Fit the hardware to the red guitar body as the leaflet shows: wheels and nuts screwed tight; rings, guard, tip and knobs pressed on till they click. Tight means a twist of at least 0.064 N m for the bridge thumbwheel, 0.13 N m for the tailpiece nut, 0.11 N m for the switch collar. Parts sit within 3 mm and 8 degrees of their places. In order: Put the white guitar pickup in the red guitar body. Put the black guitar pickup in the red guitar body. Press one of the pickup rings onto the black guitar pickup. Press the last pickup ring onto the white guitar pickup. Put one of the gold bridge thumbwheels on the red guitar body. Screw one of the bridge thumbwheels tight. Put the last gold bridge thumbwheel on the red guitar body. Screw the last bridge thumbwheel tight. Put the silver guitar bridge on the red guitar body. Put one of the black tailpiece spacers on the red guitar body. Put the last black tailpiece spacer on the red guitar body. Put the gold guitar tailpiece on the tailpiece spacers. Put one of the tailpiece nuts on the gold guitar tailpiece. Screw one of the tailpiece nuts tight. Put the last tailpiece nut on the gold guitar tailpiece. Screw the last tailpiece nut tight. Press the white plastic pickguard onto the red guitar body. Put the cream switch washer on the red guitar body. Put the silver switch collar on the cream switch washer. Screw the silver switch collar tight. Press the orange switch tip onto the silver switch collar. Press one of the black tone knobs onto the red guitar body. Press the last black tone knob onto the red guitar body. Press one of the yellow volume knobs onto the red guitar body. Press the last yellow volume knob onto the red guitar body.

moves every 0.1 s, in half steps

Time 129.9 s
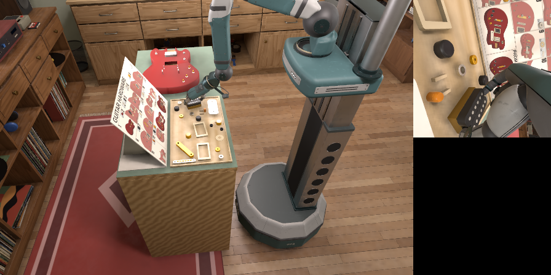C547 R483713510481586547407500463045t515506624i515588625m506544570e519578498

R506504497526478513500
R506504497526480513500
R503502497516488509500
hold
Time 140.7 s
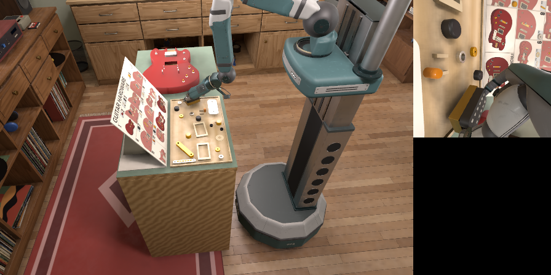C547 R481711514468574559412500452045t515505624i515585625m506544564e518581500

hold
hold
hold
R499476504
R496452510499502499500
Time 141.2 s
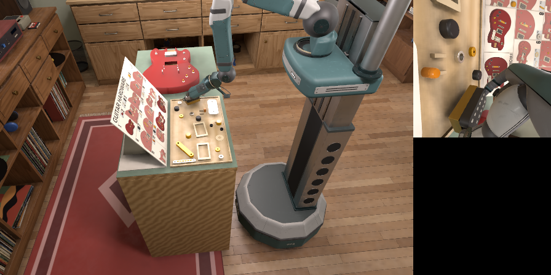C547 R480709514468574559412500452045t515505624i515585625m506544564e519579500

R487434532499508499500
R478434556499512499500
R466448578500516500500
R461466592499518499500
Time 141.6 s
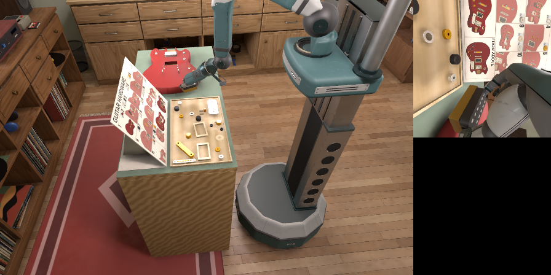C547 R476696524472574561409500459045t515505624i515585625m506544564e525567504

R459482601499518499500
R457492605499518499500t499508500i501492500m500501499
R460498605500518500500
R459498604499516501500
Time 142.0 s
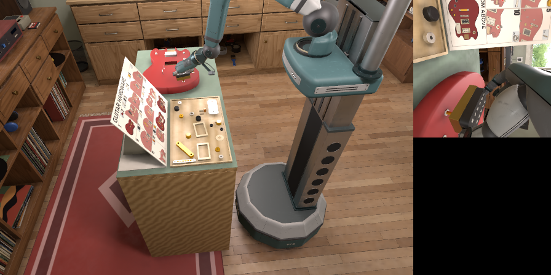C547 R468694545481575563404500471045t515505624i515585625m506545563e528568513

R459498604499516501500
R459496604499514499500
R460498602499514499500
R459498601499514501500
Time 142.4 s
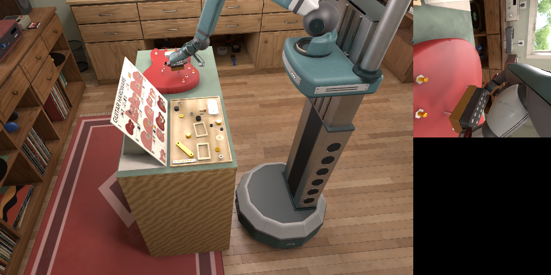C547 R461694564488576564402501480046t515505624i516585625m506545563e530574521

R459500601499512501500
R460504599500512500500
R461512595500510500500
R465522585499510501500
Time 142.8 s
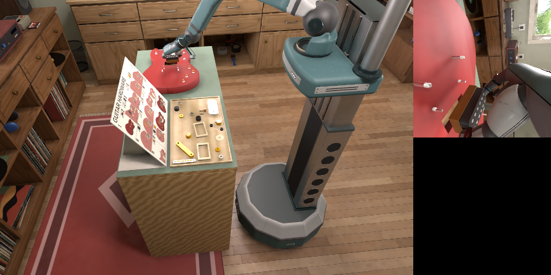C547 R451695587494577563401500490046t515505624i516585625m506545563e530585528

R477530558
R488532530500502500500
R495522509
hold
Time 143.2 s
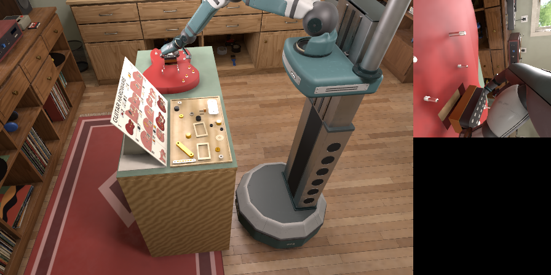C547 R448701596496577563400501493046t515505624i516586625m506545563e529595531

hold
hold
hold
hold
R501504499500502503500
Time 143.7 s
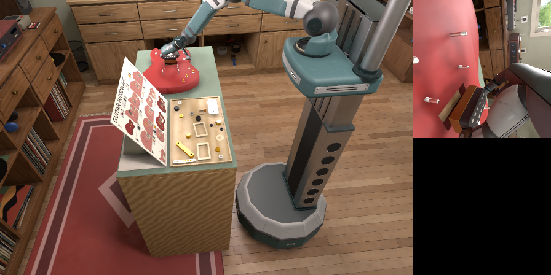C547 R448701596495577563400500493046t515505624i516586625m506545563e529596531

R503510497500502506500
R503516497
R501516499
R500514500
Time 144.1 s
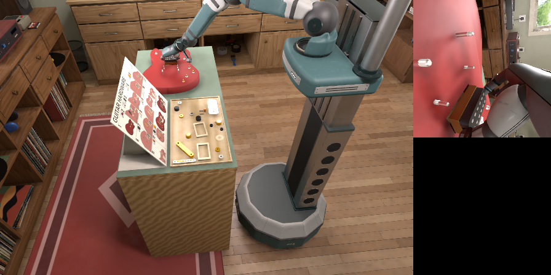C547 R448704595494577563400498494046t515505624i516586625m506545563e529598531

R500512500
R500508500
hold
hold
hold
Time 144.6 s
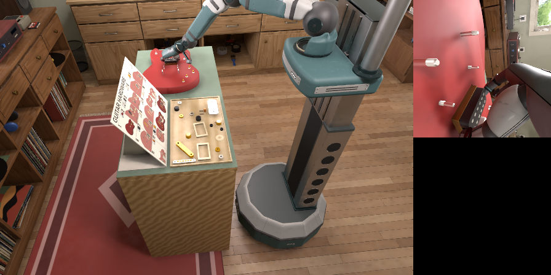C547 R448706595494577563400498494046t515505624i516586625m506545563e529600531

R500508500
R500518500
R500516500t501508500
R500506500501500501500
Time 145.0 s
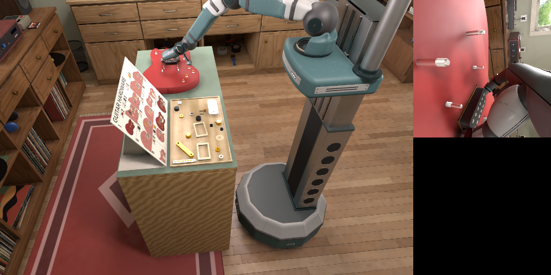C547 R448708596494577564400498494046t514505624i516585625m506545563e529602531

hold
hold
Rt501506500i500494500
Rt500502500i500498500
Rt500499500i500501500
